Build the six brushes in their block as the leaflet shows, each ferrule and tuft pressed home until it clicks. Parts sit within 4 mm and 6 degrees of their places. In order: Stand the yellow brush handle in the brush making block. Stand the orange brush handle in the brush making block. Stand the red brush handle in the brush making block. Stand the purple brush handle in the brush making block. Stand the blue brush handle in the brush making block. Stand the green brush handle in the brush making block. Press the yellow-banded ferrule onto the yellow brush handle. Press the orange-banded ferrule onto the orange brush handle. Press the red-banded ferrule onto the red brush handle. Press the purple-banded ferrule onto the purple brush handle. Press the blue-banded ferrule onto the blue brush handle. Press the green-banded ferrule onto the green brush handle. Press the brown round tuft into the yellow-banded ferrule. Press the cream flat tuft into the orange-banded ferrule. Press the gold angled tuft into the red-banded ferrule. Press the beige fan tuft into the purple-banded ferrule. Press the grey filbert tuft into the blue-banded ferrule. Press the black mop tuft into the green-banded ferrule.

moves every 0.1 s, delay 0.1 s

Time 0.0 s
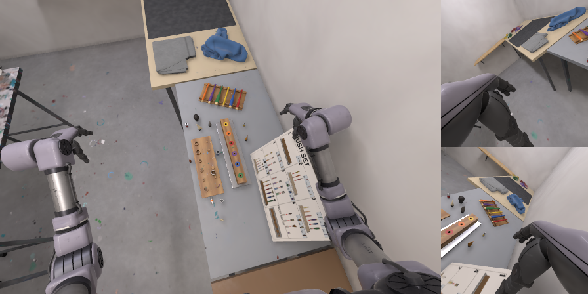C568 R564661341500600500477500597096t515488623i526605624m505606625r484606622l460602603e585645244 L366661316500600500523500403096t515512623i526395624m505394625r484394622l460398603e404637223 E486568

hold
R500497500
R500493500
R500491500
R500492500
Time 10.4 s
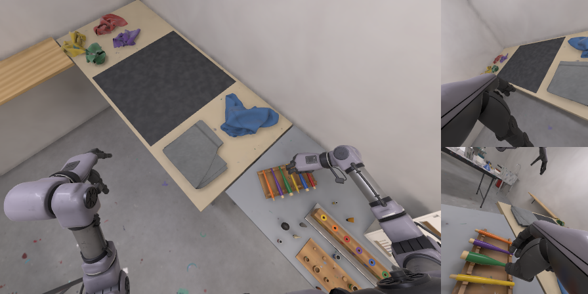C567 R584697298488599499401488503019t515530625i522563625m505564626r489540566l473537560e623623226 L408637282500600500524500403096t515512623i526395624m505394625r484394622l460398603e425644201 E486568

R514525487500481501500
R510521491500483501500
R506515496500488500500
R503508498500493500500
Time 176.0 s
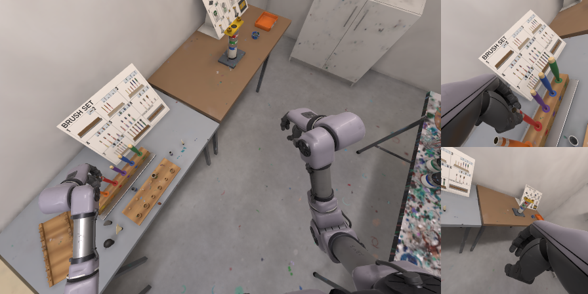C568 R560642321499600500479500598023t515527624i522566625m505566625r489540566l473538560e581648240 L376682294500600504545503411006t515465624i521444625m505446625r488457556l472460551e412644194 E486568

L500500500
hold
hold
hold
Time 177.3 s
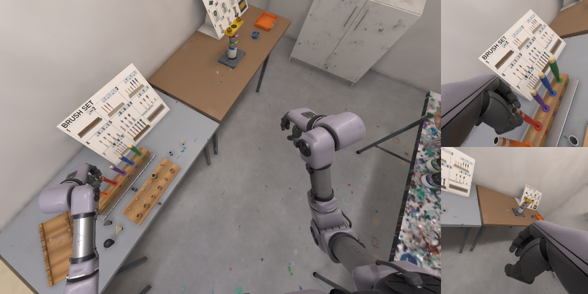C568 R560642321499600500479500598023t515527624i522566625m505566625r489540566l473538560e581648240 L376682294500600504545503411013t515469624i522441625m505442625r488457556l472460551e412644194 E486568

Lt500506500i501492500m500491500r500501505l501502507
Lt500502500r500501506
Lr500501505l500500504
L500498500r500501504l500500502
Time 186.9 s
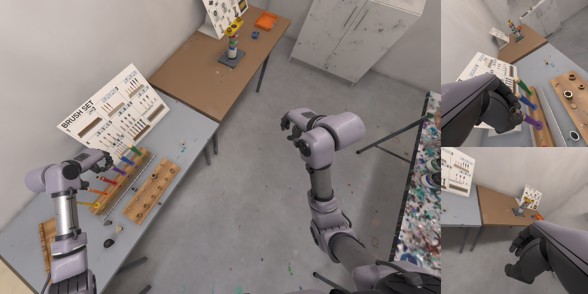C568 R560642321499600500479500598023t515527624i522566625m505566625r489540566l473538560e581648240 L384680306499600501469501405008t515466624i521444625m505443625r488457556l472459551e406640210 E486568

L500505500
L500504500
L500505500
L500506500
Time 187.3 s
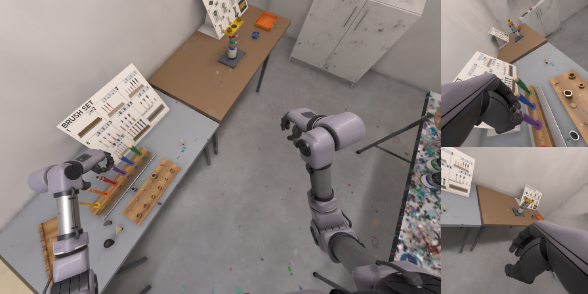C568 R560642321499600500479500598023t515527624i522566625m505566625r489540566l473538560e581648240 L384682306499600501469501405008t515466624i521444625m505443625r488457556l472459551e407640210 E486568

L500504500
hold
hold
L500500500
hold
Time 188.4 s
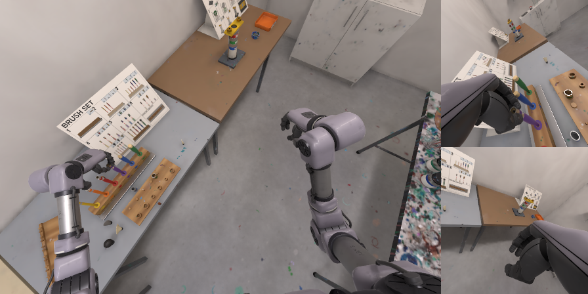C568 R560642321499600500479500598023t515527624i522566625m505566625r489540566l473538560e581648240 L384682307499600501469501405008t515466624i521444625m505443625r488457556l472459551e407640210 E486568

Lt501484495i499508498m500508497
Lt500493498i500503499m500504498
Lt500501500i500500499m500500499
Li500499500m500499500
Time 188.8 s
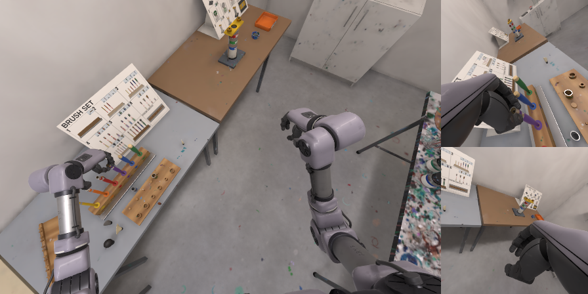C567 R560642321499600500479500598023t515527624i522566625m505566625r489540566l473538560e581648240 L384682307499600501469501405009t515467624i521444625m505443625r488457556l472459551e407640210 E486568

Li500499500
Lt500500499i500499500m500499500
Lt500502500i500498500m500498500
Lt500506500i501493500m500493500r500501501l500501501
Lt500509501i501488500m500489500r500501505l501502505
Lm500490500r500501505l501503505
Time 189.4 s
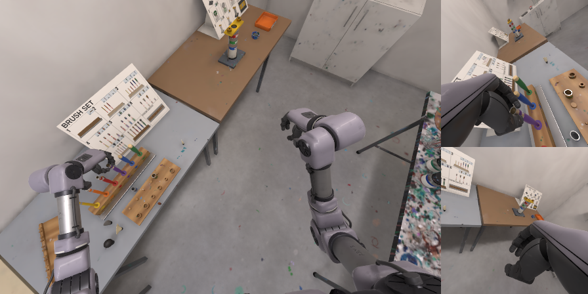C568 R560642321499600500479500598023t515527624i522566625m505566625r489540566l473538560e581648240 L384683307499600501469501405016t515470624i522440625m505439625r488457556l472460551e407640210 E486568

Lt500504500r500501505l501502506
Lt500501500m500498500r500501505l500501504
Lt500499500r500501504l500500503
L500495500r500501503l500500502
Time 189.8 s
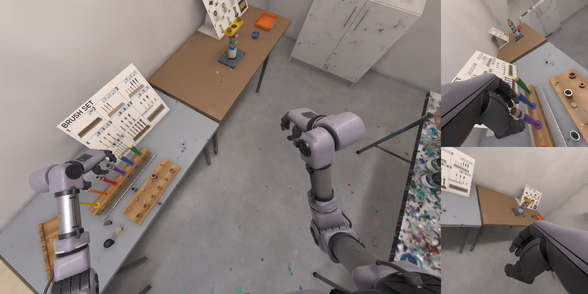C568 R560642321499600500479500598023t515527624i522566625m505566625r489540566l473538560e581648240 L384683307499600501469501405033t515477624i523430625m505429625r489459563l473463557e407640210 E486568

L500488499r500501502
L502483497
L504482494
L511489487
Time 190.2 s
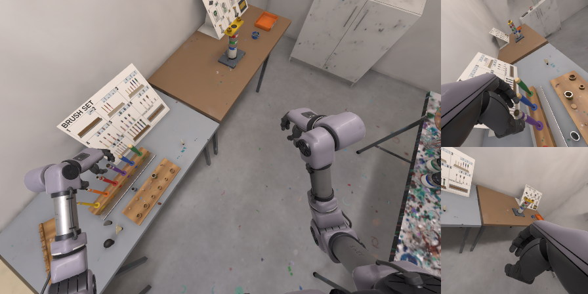C567 R560642321499600500479500598023t515527624i522566625m505566625r489540566l473538560e581648240 L385678306499600501469501405032t515476625i523430625m505429625r489460566l473463559e405640209 E486568

L517497479
L521511472
L522524471
L519536474499500499500
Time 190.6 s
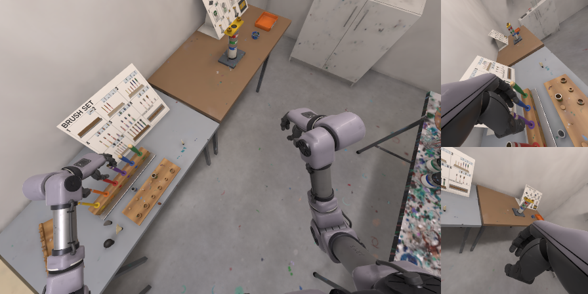C568 R560642321499600500479500598023t515527624i522566625m505566625r489540566l473538560e581648240 L391677298499600501469501405032t515476624i523430625m505429625r489460566l473463559e405640199 E486568

L516544478
L508548485
L502549491
L499547495
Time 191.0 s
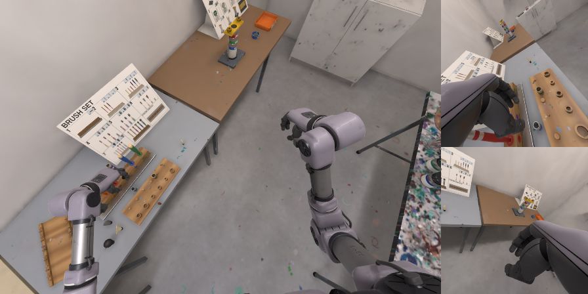C568 R560642321499600500479500598023t515527624i522566625m505566625r489540566l473538560e581648240 L397694289500600500469500405032t515476625i523430625m505429625r489460566l473463559e412644190 E486568

L497540499
L497530500
L498520501
L499511500
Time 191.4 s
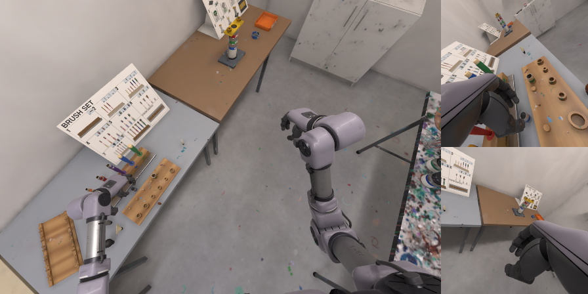C568 R560642321500600500479500598023t515527624i522566625m505566625r489540566l473538560e581648240 L396711288500600500469500405032t515476625i523430625m505429625r489460566l473463559e417647193 E486568

hold
L500501500
hold
hold
L500503500
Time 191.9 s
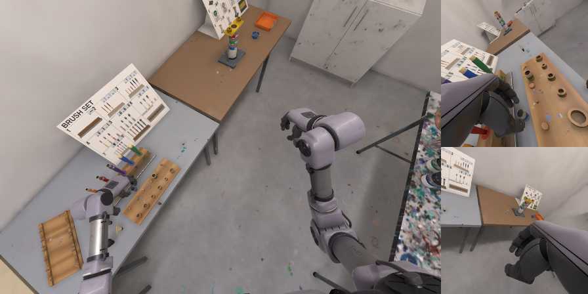C568 R560642321499600500479500598023t515527624i522566625m505566625r489540566l473538560e581648240 L396714288500600500469500405032t515476625i523430625m505429625r489460566l473463559e418647194 E486568

L500507500
L500511500
L500513500
L500512500
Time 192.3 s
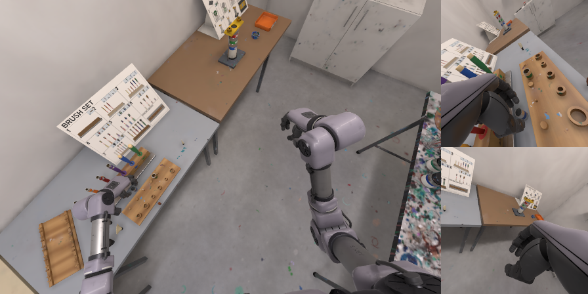C568 R560642321499600500479500598023t515527624i522566625m505566625r489540566l473538560e581648240 L396716288500600500469500405032t515476625i523430625m505429625r489460566l473463559e419648195 E486568

L500509500
L500505500
hold
hold
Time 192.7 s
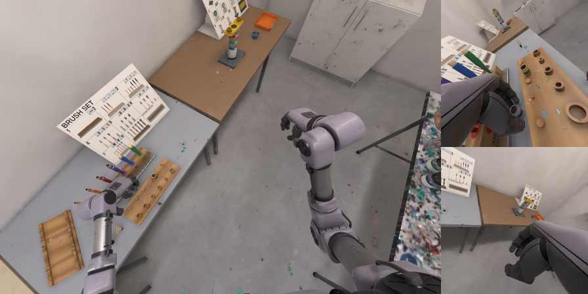C568 R560642321499600500479500598023t515527624i522566625m505566625r489540566l473538560e581648240 L396720288500600500469500405032t515476625i523430625m505429625r489460566l473463559e420648196 E486568

Lt500499500m500501500
Lt500495500i500504500m500504500
Lt500495500m500505500
Lt500495500i500505500m500505500
Lt500495500i500505500m500505500
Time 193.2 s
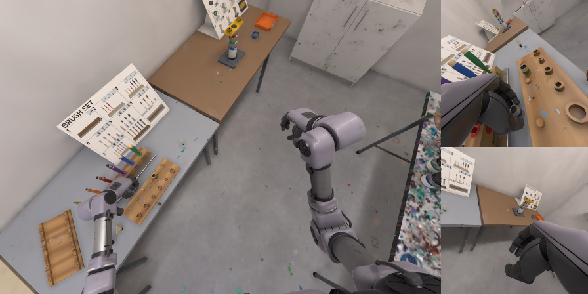C568 R560642321499600500479500598023t515527624i522566625m505566625r489540566l473538560e581648240 L396720288500600500469500405024t515472625i522433625m505433625r489460566l473463559e420648196 E486568

Lt500496500i500505500m500505500
Lt500496500i500505500m500505500
Lt500495500i500505500m500505500
Lt500500499i500505500m500506500
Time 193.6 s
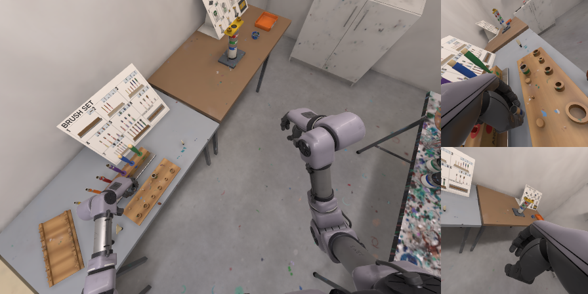C568 R560642321499600500479500598023t515527624i522566625m505566625r489540566l473538560e581648240 L396720288500600500469500405014t515468625i522438625m505439626r489460566l473463559e420648196 E486568

L500495500t501494498i500502499m500503498r500500499
L500489500t502486496i500505498m500505497r500500497l500500498
L500485500t502478493i499507497m500506496
L500484500t502480493m500507496r500500497l500500497
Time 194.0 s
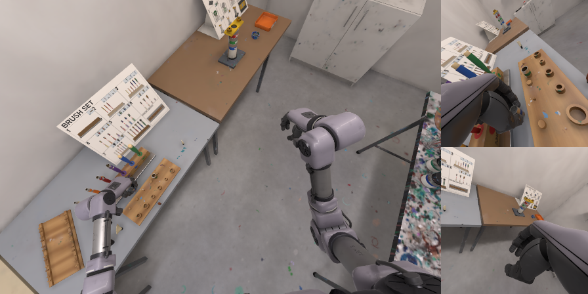C568 R560642321499600500479500598023t515527624i522566625m505566625r489540566l473538560e581648240 L396717288500600500469500405012t515467624i522440625m505440625r489460564l473463558e419648195 E486568

L500489499i499510497m500510496r500500497
L500496499l500500498
Li499511496r500500497l500500498
hold
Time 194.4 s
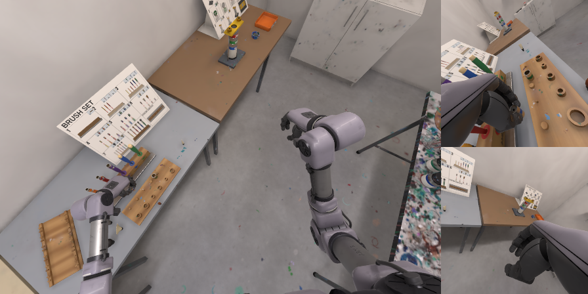C568 R560642321499600500479500598023t515527624i522566625m505566625r489540566l473538560e581648240 L396714288500600500469500405011t515465624i522439626m505440625r489460561l473463556e418647193 E486568

Lr500499497l500500498
L501493500
L502483499t501482494i499510497r500499498l500499498
L503470501
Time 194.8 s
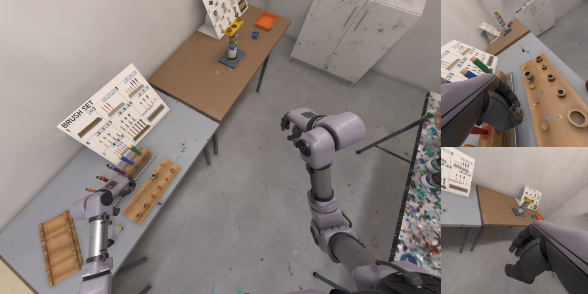C568 R560642321499600500479500598023t515527624i522566625m505566625r489540566l473538560e581648240 L396712288500600500469500405011t515466624i522440625m505441625r488459558l473463554e418647193 E486568

L505458505501500499500r500499498
L505451512l500499499
L502450520501500498500
L497452530502500498500
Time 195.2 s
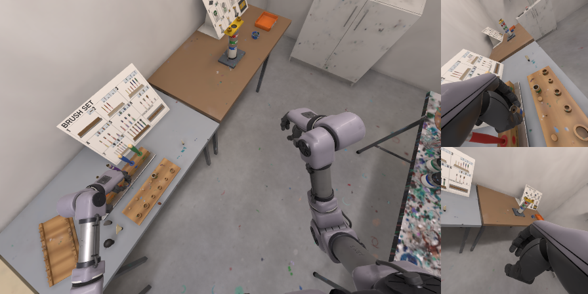C568 R560642321499600500479500598023t515527624i522566625m505566625r489540566l473538560e581648240 L398694291500600501469501405011t515466624i522440625m505441625r488458556l473461552e414645191 E486568

L492458538502500498500
L489467542r500499500l500499499
L487474545501500499500
L488484540
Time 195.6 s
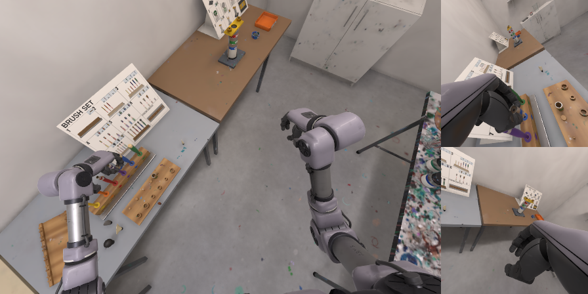C568 R560642321500600500479500598023t515527624i522566625m505566625r489540566l473538560e581648240 L395678307503600503469504405011t515466624i522440625m505441625r488457556l472460551e411643205 E486568

L490494530
L494503518
L498509508
L500509501
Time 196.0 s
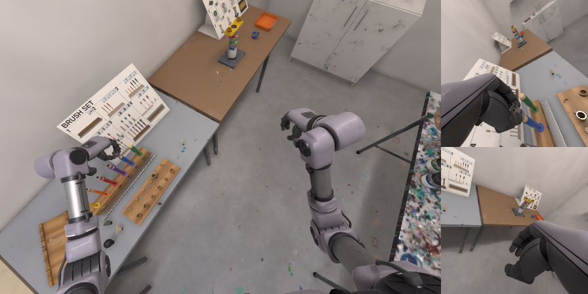C567 R560642321499600500479500598023t515527624i522566625m505566625r489540566l473538560e581649240 L391676318503600504469505405011t515466624i522440625m505441625r488457556l472460551e412640220 E486568

hold
L500501500
hold
hold
L498501500
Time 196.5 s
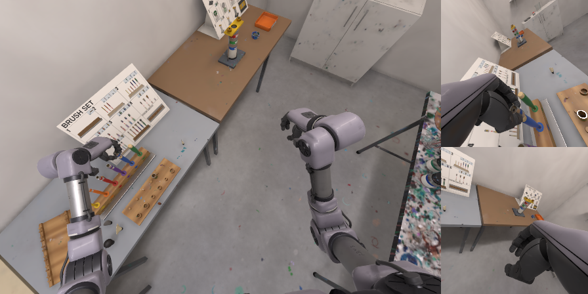C568 R560642321499600500479500598023t515527624i522566625m505566625r489540566l473538560e581648240 L392678318503600504469505405011t515466624i522440625m505441625r488457556l472460551e413641221 E486568

L496502500500500499500
L496502500500500498500
L498503500
L500503500
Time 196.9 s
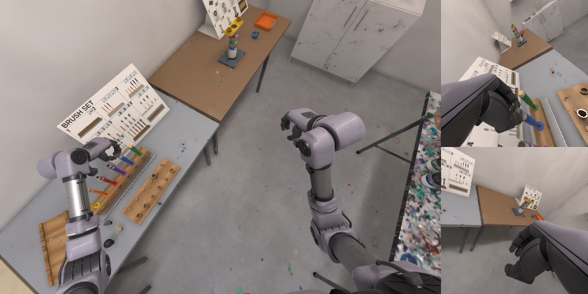C568 R560642321499600500479500598023t515527624i522566625m505566625r489540566l473538560e581648240 L390679318504600504469505405011t515466624i522440625m505441625r488457556l472460551e412640221 E486568

L501504500
L501504500
L501505500
L502505500
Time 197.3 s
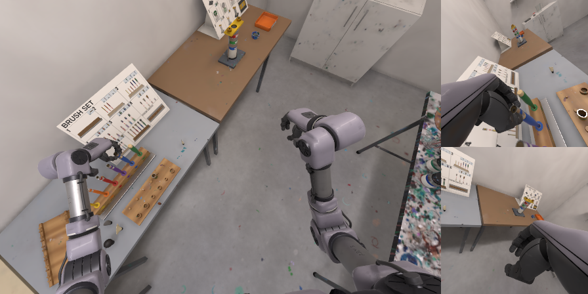C568 R560642321499600500479500598023t515527624i522566625m505566625r489540566l473538560e581648240 L391680318505600504469505405011t515466624i522440625m505441625r488457556l472460551e412640221 E486568

L503505500
L502505500
L501505500
L500504500
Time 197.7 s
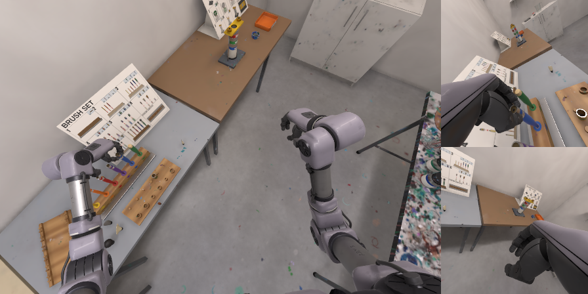C568 R560642321499600500479500598023t515527624i522566625m505566625r489540566l473538560e581648240 L391682318505600504469505405011t515466624i522440625m505441625r488457556l472460551e413641221 E486568

hold
L501503499
hold
L500500500
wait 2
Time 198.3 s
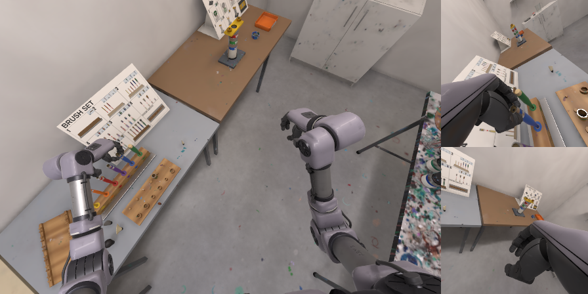C567 R560642321499600500479500598023t515527624i522566625m505566625r489540566l473538560e581648240 L391683318505600504469505405011t515466624i522440625m505441625r488457556l472460551e414641221 E486568

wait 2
Lt501491497i500505498m500505498
Lt500499500i500501500m500501500
Lt500501500i500499500m500499500
hold
Lt500500499i500499500m500499500
Lt500501500i500499500m500499500
Lt500505500i501495500m500494500
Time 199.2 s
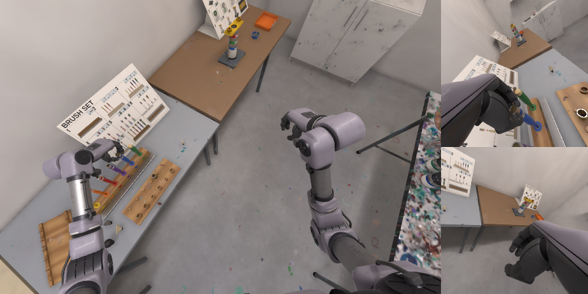C568 R560642321499600500479500598023t515527624i522566625m505566625r489540566l473538560e581648240 L391683318505600504469505405015t515468624i522438626m505439626r488457556l472460551e413641221 E486568

Lt500509500i501491499m500490499r500502505l500501504
Lt500509500i501491500m500490500r500501505
Lm500495500r500501505l500501505
Lt500502500i500498500r500501505l500501504
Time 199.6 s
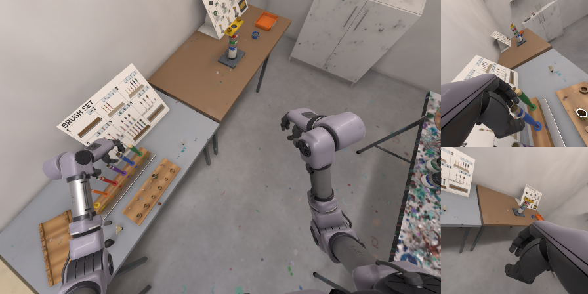C568 R560642321499600500479500598023t515527624i522566625m505566625r489540566l473538560e581648240 L391683318505600504469505405033t515477624i523429625m505429625r488458560l473461554e413641221 E486568

Lr500501505l500501504
L501496500r500501504l500501503
L501488499
L504484498
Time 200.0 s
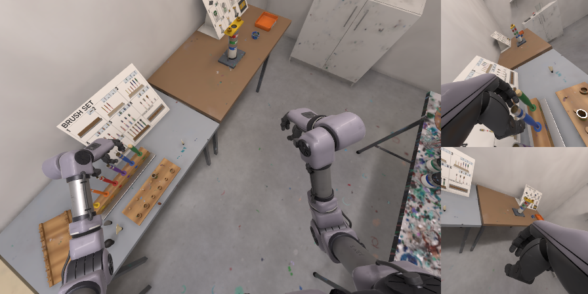C568 R560642321499600500479500598023t515527624i522566625m505566625r489540566l473538560e581648240 L392682318505600504469505405034t515478624i523428625m505429625r489460565l473462559e413641221 E486568

L509484497
L519494493
L531507488499500501500
L539522484498500502500
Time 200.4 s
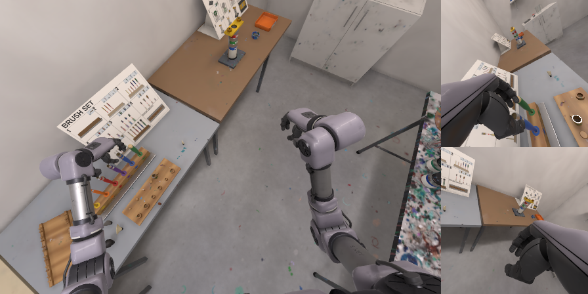C567 R560642321499600500479500598023t515527624i522566625m505566625r489540566l473538560e581648240 L397677316504600504470505405034t515478624i523428625m505429625r489460566l473462559e414642219 E486568

L540534483
L535543483498500501500
L529548483498500502500
L524548485
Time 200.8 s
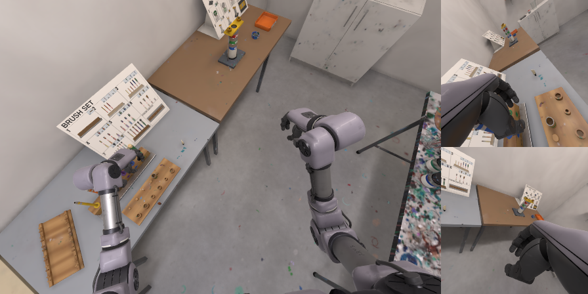C568 R560642321499600500479500598023t515527624i522566625m505566625r489540566l473538560e581648240 L412692308502600501470502405034t515478624i523428625m505429625r489460566l473462559e429649212 E486568

L518545487499501501500
L512537491499501501500
L506526495
L503516498
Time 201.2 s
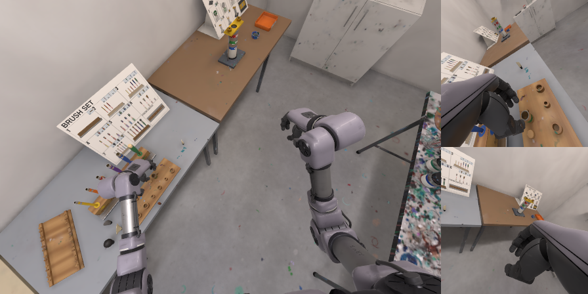C568 R560642321499600500479500598023t515527624i522566625m505566625r489540566l473538560e581648240 L419709304500600500469500405034t515478624i523428625m505429625r489460566l473462559e438652207 E486568

L500507499
hold
hold
hold
L500507500
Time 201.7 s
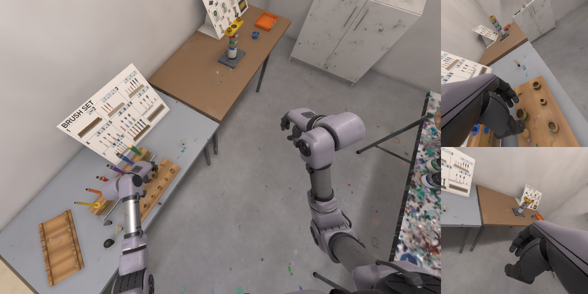C568 R560642321499600500479500598023t515527624i522566625m505566625r489540566l473538560e581648240 L419712303500600500469500405034t515478624i523428625m505429625r489460566l473462559e439652207 E486568

L500514500
L501515500
L501511500
L500507500
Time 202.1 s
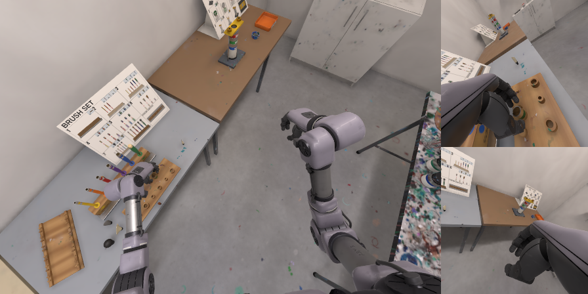C568 R560642321499600500479500598023t515527624i522566625m505566625r489540566l473538560e581648240 L419716303500600500469500405034t515478624i523428625m505429625r489460566l473462559e439652208 E486568

hold
hold
hold
Lt500497500i500503500m500504500
Lt500495500i500504500m500505500
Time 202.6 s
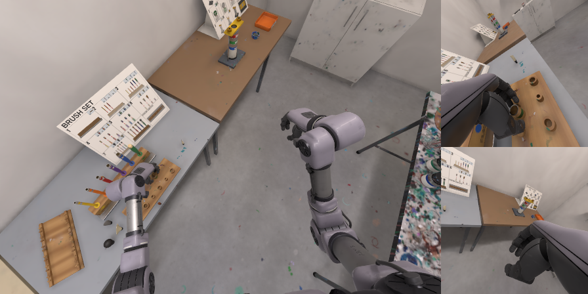C568 R560642321499600500479500598023t515527624i522566625m505566625r489540566l473538560e581648240 L419718303500600500469500405034t515478624i523428625m505429625r489460566l473462559e439652209 E486568

Li500504500m500505500
Lt500496500i500504500m500505500
Lt500496500i500504500m500505500
Li500504500m500505500
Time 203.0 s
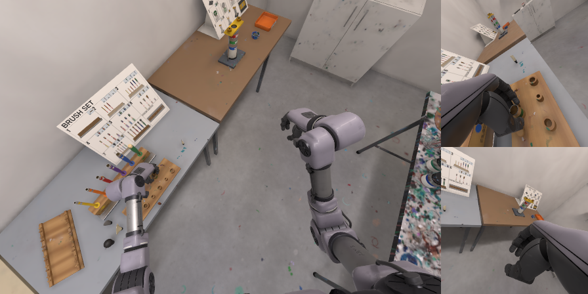C568 R560642321499600500479500598023t515527624i522566625m505566625r489540566l473538560e581648240 L419718303500600500469500405024t515473624i522433625m505434625r489460566l473462559e439652209 E486568

Lt500496500i500504500m500505500
Lt500496500i500504500m500505500
L500496500t500501500i500505500m500500499
L500490500t500499500i500501500m500502499
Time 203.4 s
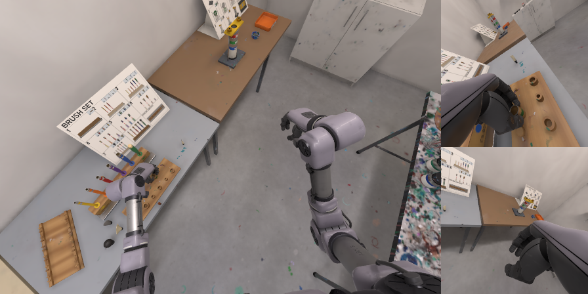C568 R560642321499600500479500598023t515527624i522566625m505566625r489540566l473538560e581648240 L419718303500600500469500405017t515470625i522437625m505439626r489460566l473462559e439652209 E486568

L500485500t501491498i500502499m500505498r500500499
L500484500t502484495i500504498m500508497r500500497l500500497
L500488499t502484495i500506498
Li499507498m500508497r500500497
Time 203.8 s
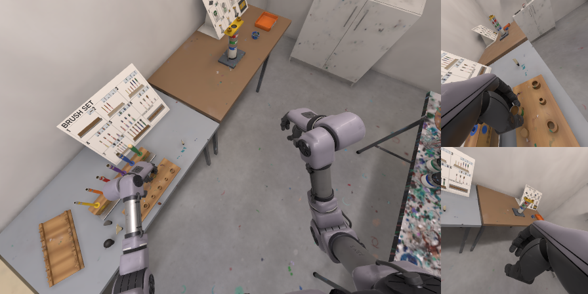C568 R560642321499600500479500598023t515527624i522566625m505566625r489540566l473538560e581648240 L419713303500600500469500405015t515469624i522438625m505440625r489460565l473462559e439652207 E486568

Lr500500497l500500498
Lt501486496i499508498l500500498
Lr500500497l500500498
L500495501t501485495i499508497m500509496r500499497l500499498
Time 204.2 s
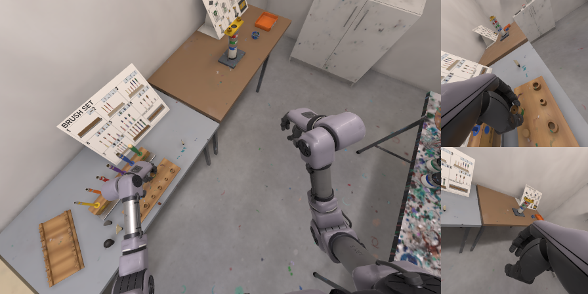C568 R560642321499600500479500598023t515527624i522566625m505566625r489540566l473538560e581648240 L419711303500600500469500405014t515468624i522438625m505440626r489460561l473462555e439652207 E486568

L499487502500501500500l500499498
L495475506500504500500t501484495i499508497r500499498l500499498
L490464511500507500500r500499498l500499498
L485457517500510500500t501482494i499509497m500509496
